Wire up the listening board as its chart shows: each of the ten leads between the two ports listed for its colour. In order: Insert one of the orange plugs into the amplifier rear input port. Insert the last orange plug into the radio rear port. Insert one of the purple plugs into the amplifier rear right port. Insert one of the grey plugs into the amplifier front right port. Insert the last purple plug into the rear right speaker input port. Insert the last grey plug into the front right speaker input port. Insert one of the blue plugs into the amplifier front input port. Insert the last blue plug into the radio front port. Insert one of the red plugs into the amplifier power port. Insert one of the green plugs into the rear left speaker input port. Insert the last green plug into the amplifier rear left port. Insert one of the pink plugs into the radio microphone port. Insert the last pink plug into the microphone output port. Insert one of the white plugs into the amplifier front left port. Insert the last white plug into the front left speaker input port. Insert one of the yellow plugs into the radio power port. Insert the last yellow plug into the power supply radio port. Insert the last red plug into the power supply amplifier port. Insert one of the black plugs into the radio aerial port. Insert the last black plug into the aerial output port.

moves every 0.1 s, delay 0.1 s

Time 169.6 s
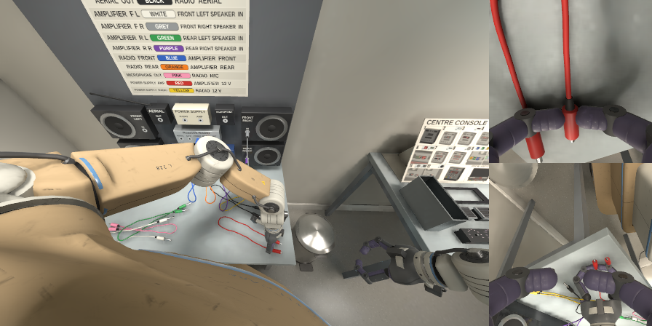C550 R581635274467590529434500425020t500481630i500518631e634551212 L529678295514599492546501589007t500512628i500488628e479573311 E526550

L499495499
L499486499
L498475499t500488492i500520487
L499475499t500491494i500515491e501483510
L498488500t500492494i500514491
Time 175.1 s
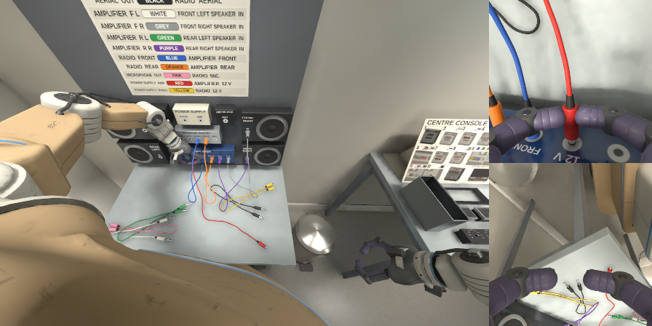C550 R582635273467590529434500425020t500481630i500518631e635551212 L441653375530595506405530504006t500512629i500489630e407554326 E526550

L500498509t500492497i500514490
L500498510t500490495i500516488
L500497508t500489494i500518486
Lt500487492i500521484
Lt500486491i500522482
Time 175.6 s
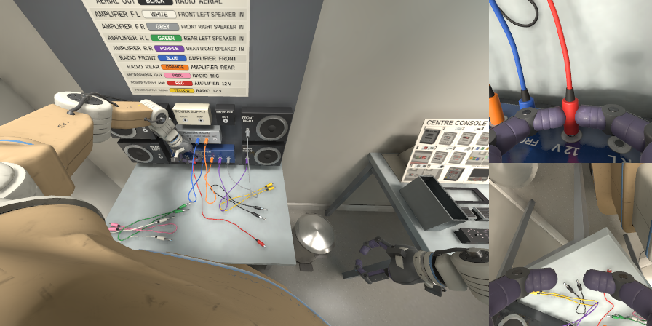C550 R582635274467590529434500425020t500481630i500518631e635551213 L441653378530595505405530504006t500511630i500489630e411555328 E526550

Li500523481
L500497504501500500500
L500497501
L500497500
L500497501
L500497503
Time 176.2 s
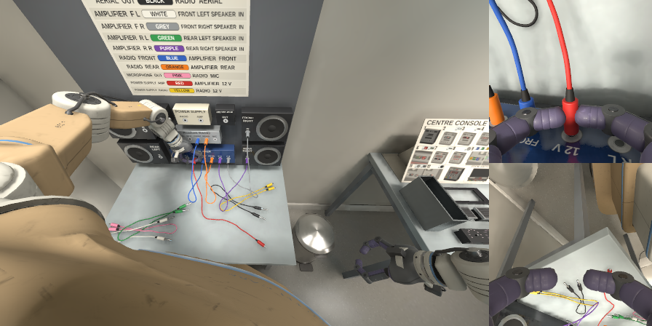C550 R582635274467590529434500425020t500481630i500518631e635551212 L441653377530595506405530504006t500511630i500489630e410555327 E526550

L501497505
L500497508
L500497510
L500497511t500487492i500521483
L501497512t500490494i500519486
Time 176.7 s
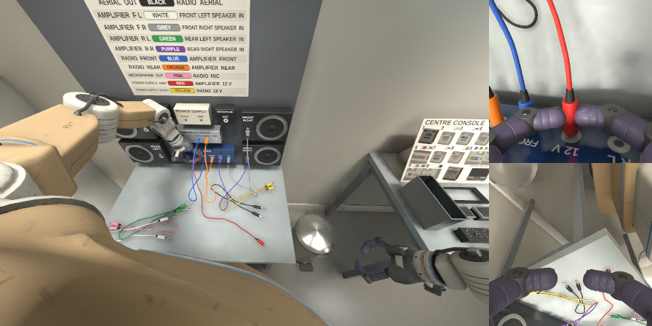C550 R582635275467590529434500425020t500481630i500518631e634551215 L441653380529595505404529504006t500511630i500489630e414556331 E526550

L499502504500500500500t500488493i500521484
L499502504
hold
hold
hold
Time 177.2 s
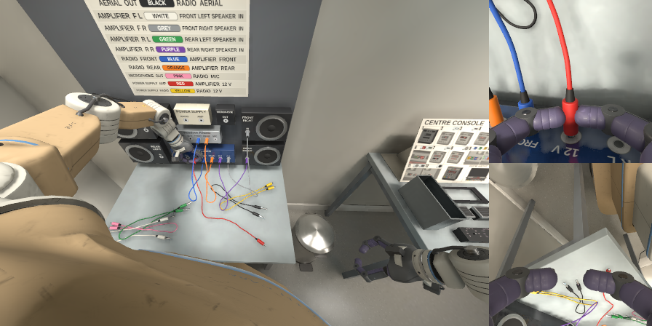C550 R581635276467590529434500425020t500481630i500518631e634551216 L441654380529596505404529504006t500511630i500489630e414556331 E526550

L500501504i500522483
L500500504t500486491i500524480
L500500506
L500500508
L500500511
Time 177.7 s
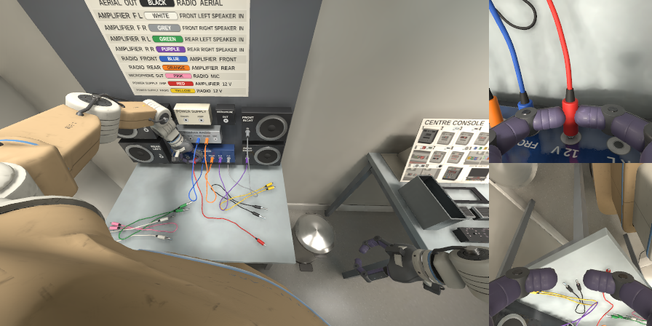C550 R582635276467590529434500425020t500481630i500518631e634551216 L441654380529596504404529504006t500511630i500488630e415556332 E526550

L500502504500500500500
hold
hold
hold
hold
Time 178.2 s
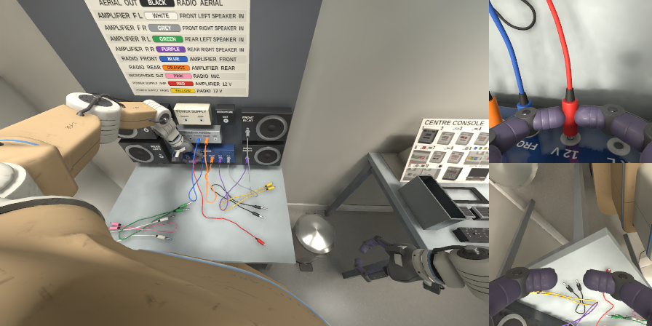C550 R582635276467590529434500425020t500481630i500518631e634551216 L441654379529596504404529505006t500511630i500488630e415556331 E526550

L500501503t500488493i500521484
Lt500495497i500510494
Lt500501500i500499500
Lt500503500i500497500
Lt500503500
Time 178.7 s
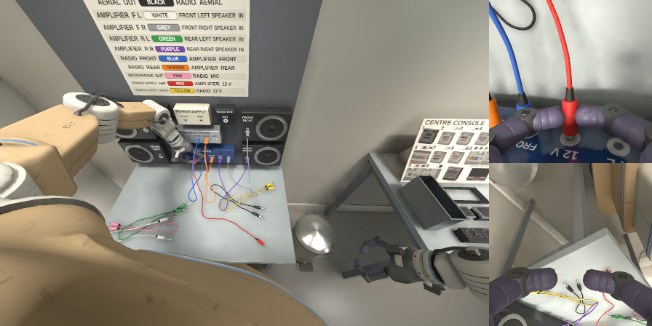C550 R582635275467590529434500425020t500481630i500518631e634551215 L441654379529596504404528505009t500513630i500487630e414556330 E526550

hold
hold
L500503500503499500500t500501500
L500505496507498500500i500500501
L500501494507498499500
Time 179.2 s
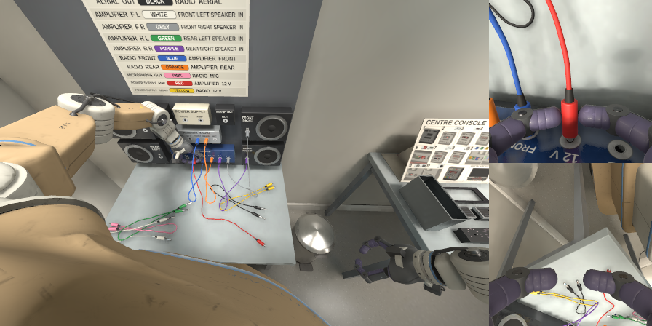C550 R582635274467590529434500425020t500481630i500518631e634551213 L441655377529596508404528504013t500515630i500486630e412556328 E526550

Li500499501
hold
hold
Lt500495500i500505500
hold
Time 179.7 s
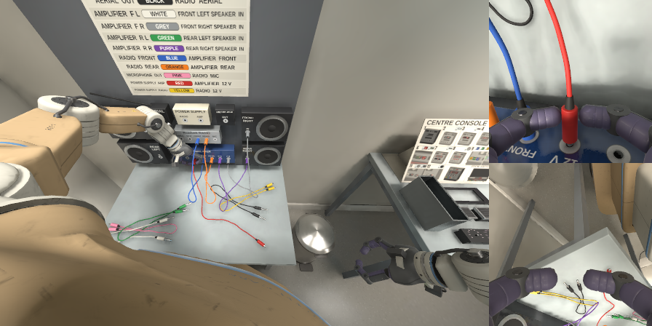C550 R582635274467590529434500425020t500481630i500518631e635551212 L441655376529595512404529504013t500515630i500485630e405555325 E526550

Li500502500
Lt500497497i500507495
Lt500491493i500516489
Lt500486489i500524482
L500499499499501501500i500523485
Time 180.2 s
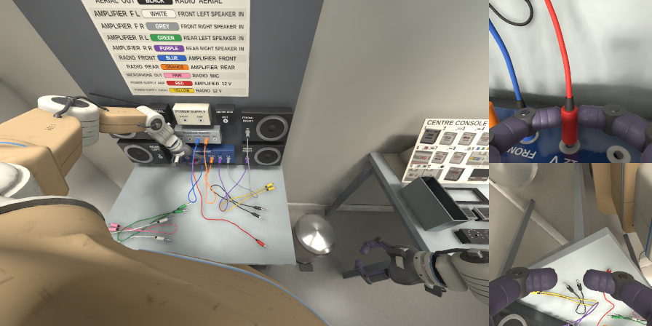C550 R582635273467590529434500425020t500481630i500518631e635551212 L441655376529595512404529505007t500511629i500488629e405555324 E526550

L500498499495502501500t500486491
L500497500494502500500
L500496504t500487492
L500497507499500500500
L501497510
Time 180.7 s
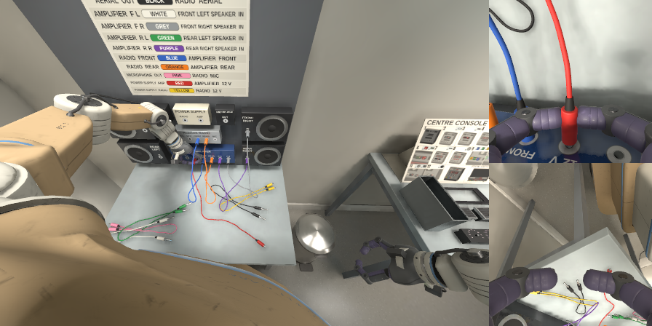C550 R582635274467590529434500425020t500481630i500518631e635551212 L441655377529596504404529505006t500511628i500488629e412556328 E526550

L501497510
hold
hold
L500497506t500489493i500520488
L500497503502499500500t500495498i500509496
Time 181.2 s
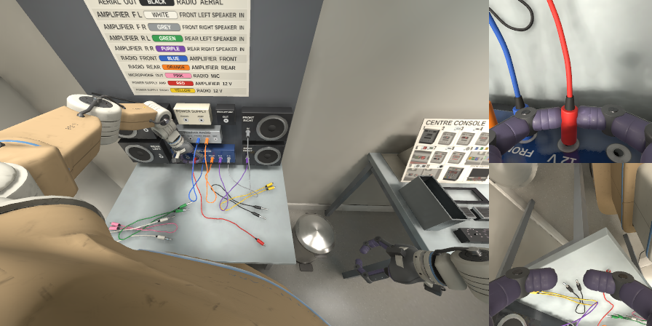C550 R582635275467590529434500425020t500481630i500518631e635551214 L441655378529596504404529505006t500511628i500488629e415557330 E526550

L500499499505498500500t500501500i500500501
L500499497507498499500t500502500i500498500
L500499497505499499500
L500499497
hold
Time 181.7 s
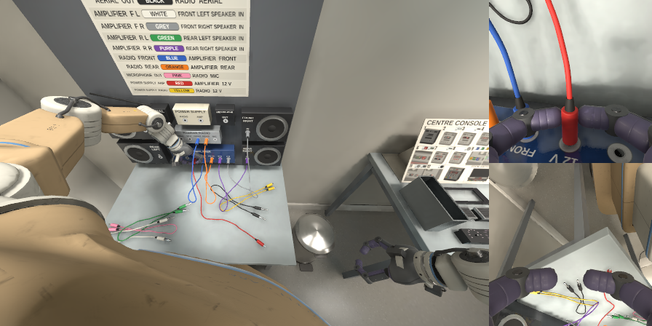C550 R582635274467590529434500425020t500481630i500518631e635551212 L441655377529595512404529505011t500513629i500486629e406556325 E526550

hold
Lt500496501i500498501
hold
Lt500498500i500503499
Lt500494496i500514493
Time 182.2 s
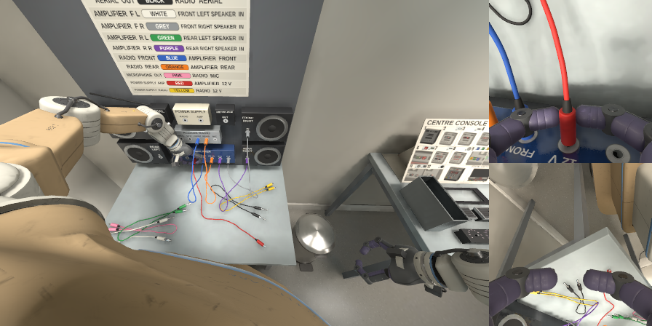C550 R582635273467590529434500425020t500481630i500518631e635551212 L441655376529595512404529505010t500511630i500485630e405556325 E526550

Lt500489491i500522486
Lt500487490i500523485
Lt500486491i500522486
L500498499496501501500t500487492i500521487
L500496499493502501500
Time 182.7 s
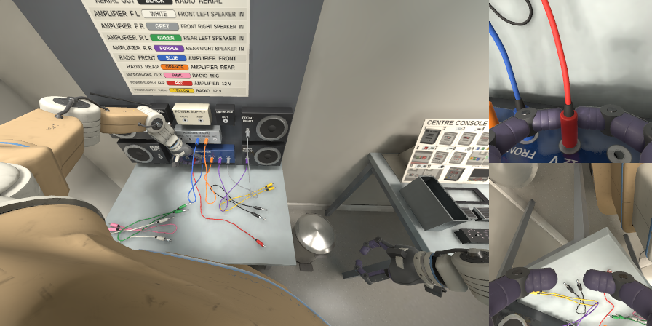C550 R582635273467590529434500425020t500481630i500518631e635551212 L441656376529595511404529505005t500510628i500489628e406556325 E526550

L500496502
L500497506499500500500
L500497508
L500497510
L500497510
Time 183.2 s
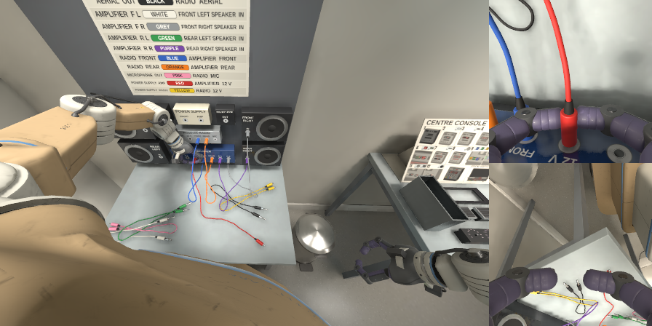C550 R582635274467590529434500425020t500481630i500518631e635551213 L441655377529596505404529505005t500510628i500489628e412556328 E526550

hold
hold
hold
L500499505t500490494i500517491
L499500503t500497498i500507497
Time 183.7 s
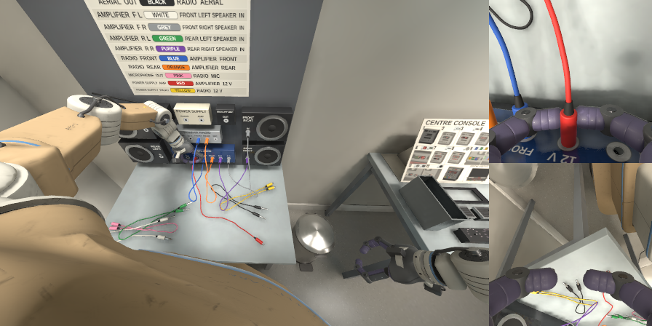C550 R582635275467590529434500425020t500481630i500518631e635551214 L441655379528596505404528505005t500510628i500488628e415557330 E526550

L499501502t500501500i500499500
L498499500t500503500i500497500
L497493492
L493487482500501500500t500500499i500500499
L484483469501509502500t500504500i500497500
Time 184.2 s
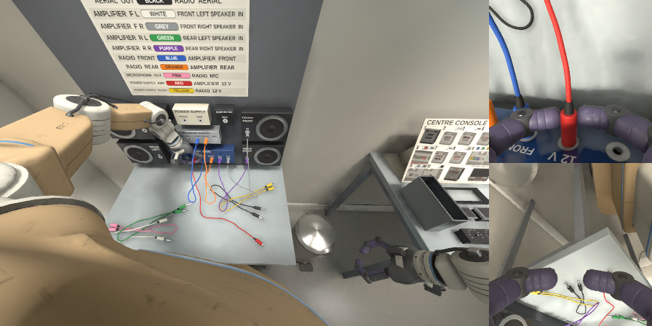C551 R582635273467590529434500425020t500481630i500518631e634551212 L440653374529596505404528505012t500513629i500485629e406554325 E526550

L476482461502518504500t500505501i500496501
L473486453502525505500i500497501
L472492449503530506500t500503501i500498501
L474499447505533506500i500499501
L479505446506536506500
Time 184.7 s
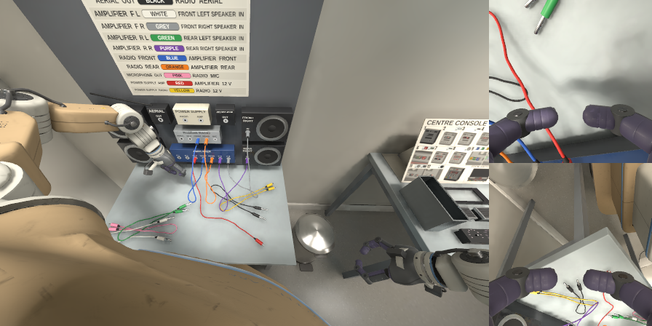C550 R582635274467590529434500425020t500481630i500518631e635551212 L427648352521598501413518545020t500518630i500482630e390547316 E526550

L486512448507537505500
L493519454507536504500
L500527463507533502500
L505532472506529501500
L506528485505520501500e511512510
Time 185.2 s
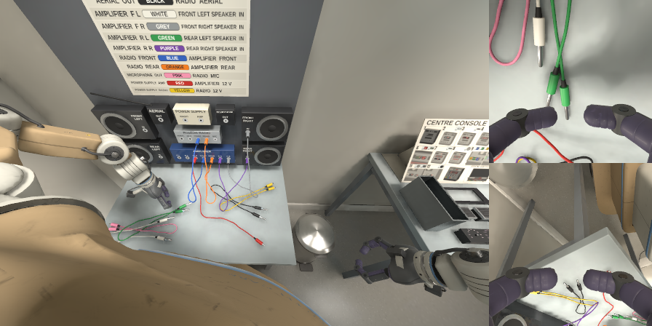C550 R582635274467590529434500425020t500481630i500518631e635551213 L422659329515599503459504591021t500519630i500482630e381547307 E526550

L504521493503512500500
L502510497
L500502498501501500500
hold
hold
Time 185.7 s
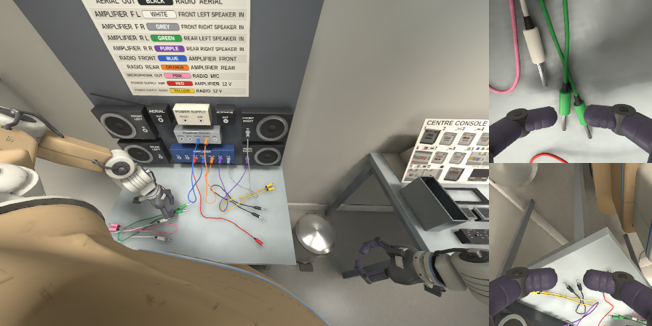C550 R582635274467590529434500425020t500481630i500518631e635551212 L424668326515599504474500596021t500519630i500482630e385552310 E526550

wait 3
L501498500
hold
hold
L500499499
hold
L508499491496501499500t500511501i500488500
L524500478490503498500t500516506i500478511
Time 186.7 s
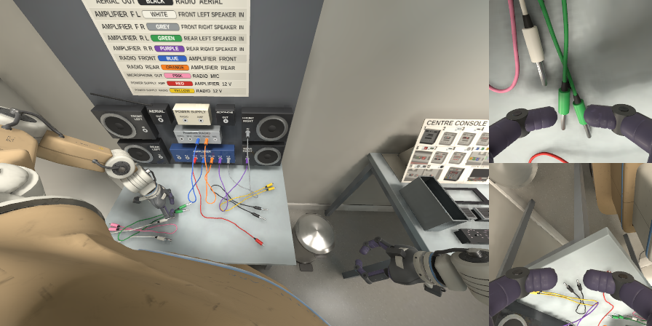C550 R582635274467590529434500425020t500481630i500518631e635551212 L424668326515599503474501596022t500519630i500481630e385552311 E526550

L526499476489503499500t500509501i500490500
L514497486t500507504i500486511
L504499495t500508509
L500506498t500510511
L499509498t500507507
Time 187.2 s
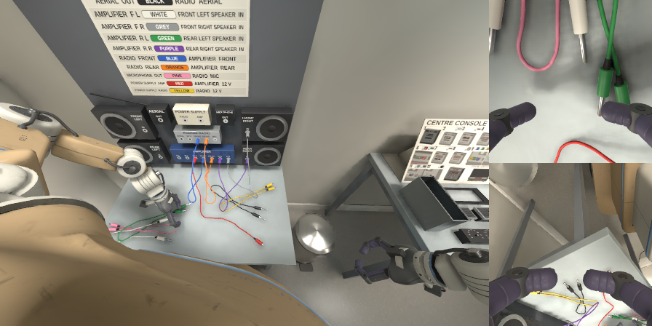C550 R582635274467590529434500425020t500481630i500518631e634551212 L432668318516598492477512596060t500536637i500460642e389554314 E526550

L500508498
L500506497
L500505495
L499504493
L497503491
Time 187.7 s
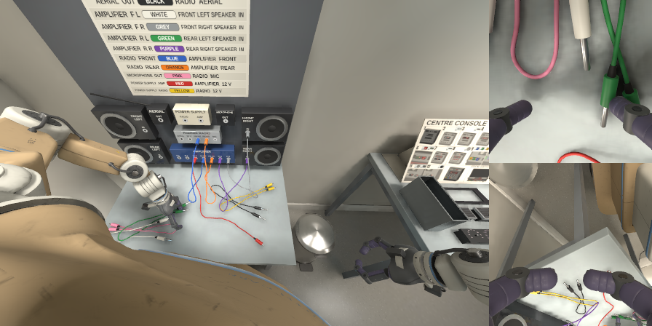C550 R582635274467590529434500425020t500481630i500518631e634551212 L432672317516598493476511597070t500544643i500458645e390557314 E526550

L495504490498499500500t500495499i500503500
L494506491498498500500t500491498i500509499
L491507492497496500500t500491499
L491508496497495500500
L494505501499495499500t500497499i500504499
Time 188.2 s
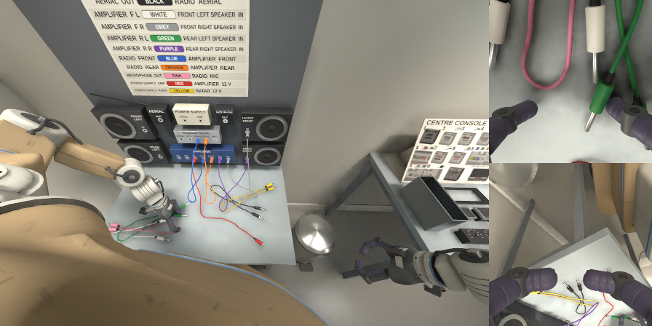C550 R582635274467590529434500425020t500481630i500518631e634551212 L430674315516598493474511596057t500538642i500464644e389557313 E526550

L493507500499495500500t500498500i500504499
L493507500499496501500t500499500i500505499
L493507500498496501500t500500501i500505498
L493507500t500501500i500505498
L493506500498498500500t500502501i500505498
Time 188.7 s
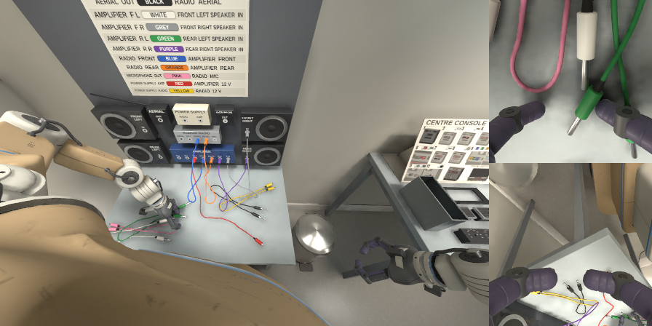C550 R581635274467590529434500425020t500481630i500518631e634551213 L429675317517598495466510594041t500528638i500471642e389558313 E526550

L494506500499498500500t500502501i500504498
L494505500500499501500t500503502i500504498
L494505500502499502500t500503502i500504498
L495505501503499502500t500503502i500504498
L495504501504500502500t500503502i500504498
